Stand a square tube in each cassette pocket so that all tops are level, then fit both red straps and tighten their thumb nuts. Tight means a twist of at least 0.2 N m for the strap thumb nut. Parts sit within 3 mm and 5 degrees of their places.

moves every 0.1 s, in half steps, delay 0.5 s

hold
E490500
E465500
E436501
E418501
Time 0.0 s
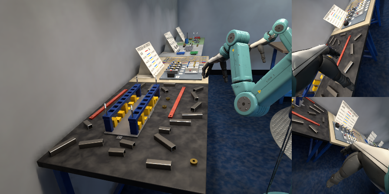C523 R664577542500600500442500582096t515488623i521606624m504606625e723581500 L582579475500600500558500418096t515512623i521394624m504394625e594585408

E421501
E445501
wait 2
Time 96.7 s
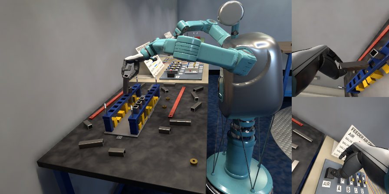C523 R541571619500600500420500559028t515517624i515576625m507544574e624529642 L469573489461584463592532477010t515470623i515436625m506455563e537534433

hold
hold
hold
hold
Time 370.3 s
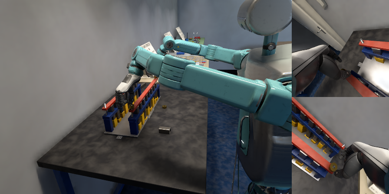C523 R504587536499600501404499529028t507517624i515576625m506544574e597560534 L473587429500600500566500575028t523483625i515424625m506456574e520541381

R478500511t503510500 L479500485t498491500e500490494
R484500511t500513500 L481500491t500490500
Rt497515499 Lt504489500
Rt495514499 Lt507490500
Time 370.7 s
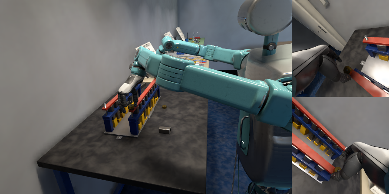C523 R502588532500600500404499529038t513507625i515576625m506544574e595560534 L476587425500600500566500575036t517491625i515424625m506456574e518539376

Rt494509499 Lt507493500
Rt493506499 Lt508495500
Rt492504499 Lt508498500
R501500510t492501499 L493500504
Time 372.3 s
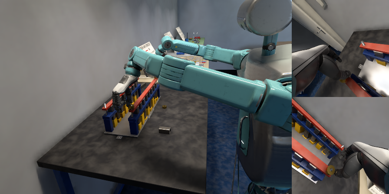C523 R502588538499600500404499529027t509519624i515576625m506544574e595560534 L470588428500600500566500575029t521483625i515424625m506456574e520541381

R478500490t503505500 L498500478t497495500e484514475
R475500499t502507499 L489502478t498493500
R476500509t501508499 L482502482t500492500
R482500518t499510499 L476502488t502491499
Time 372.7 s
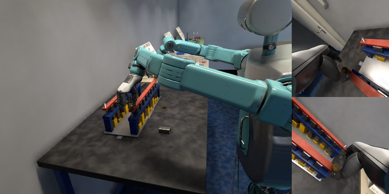C523 R504588534499600501404499529035t514510625i515576625m506544574e597560534 L475587427500600500566500575034t517489625i515424625m506456574e519540380

R489500526t496511499 L472502498t505490499
R498502530t494509499 L474502510t508491500
R509502531t491507499 L479502521t509494500
R518504526t489503500 L487502527t511498501
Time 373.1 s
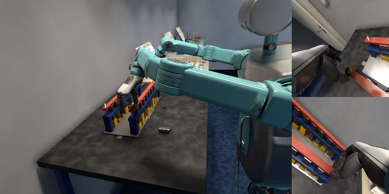C523 R500588532500600500404500529036t519510625i515576625m506544574e593560533 L475587423500600500566500575034t511489625i515424625m506456574e517541374

R524504518t489497500 L502500529t508503501
R529504506t491493501 L512500526t505507501
R527504494t494489501e528496509 L519502522t502509501
R521504486t499487502e521494506 L523502514t499511501
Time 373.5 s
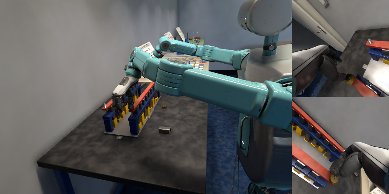C523 R498587535499600500404499529023t523522623i515576625m506544574e591560532 L470588422500600500566500575023t509478623i515424625m506456574e517542375

R513502480t502487502 L526502503t496511501
R503502476t505490502 L523500493t494509501
R493500475t507493501 L520500482t493506501
R486500479t508498500 L512500476t492502500
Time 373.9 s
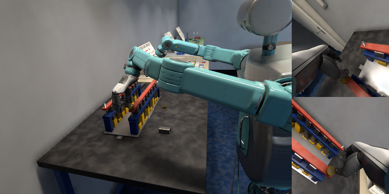C523 R502587538499600501404499529018t510528622i515576625m506544574e595560534 L470587427500600500566500575020t521474623i515424625m506456574e519542381

R480500487t509502500 L499502475t493498500
R476500497t508506500 L489502478t495495499
R475500507t505509500 L482502482t498493499
R480500516t502512500 L476500488t500491499
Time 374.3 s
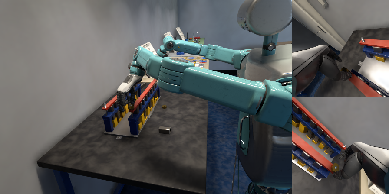C523 R504588535499600501404499529032t508514624i515576625m506544574e598559535 L474588428500600500566500575031t522486625i515424625m506456574e519542380

R488500524t498513500 L472500498t503490500
R498502530t495512499 L474500510t506491500
R508502529t493508499 L481502520t509493501
R516502527 L489502528t512496501
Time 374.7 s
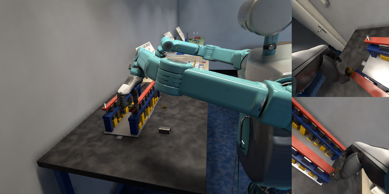C523 R501588532500600500404500529039t517507624i515576625m506544574e594559533 L475588424500600500566500575036t512491625i515424625m506456574e517541374

R525502520t489499500 L501502531t511501501
R529504508t489494501 L512502528t508506501
R528506496t490489502 L519502522t504509501
R522506489t495485502 L521502515t501511501
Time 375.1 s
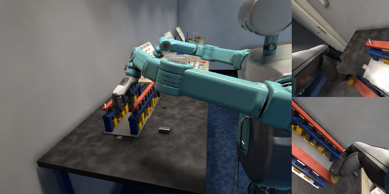C523 R498588535499600500404499529024t525521624i515576625m506544574e591559532 L470588422500600500566500575025t506480623i515424625m506456574e517542375

Rt500484502 Lt497511501
Rt503486501 Lt495509501
Rt505491501 Lt494506500
Rt505496501 Lt494503500
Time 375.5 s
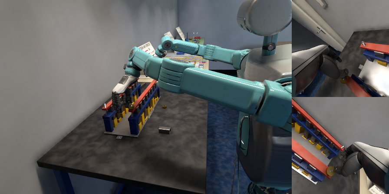C523 R502588538499600501404499529015t512531622i515576625m506544574e595559534 L470588427500600500566500575019t521474623i515424625m506456574e519542381

R502500499t505499500 Lt494500500
R502500491t505502500 L508500498
R501498483t504503500 L517500493t496497500
R496498478t503505500 L518500484t496496500
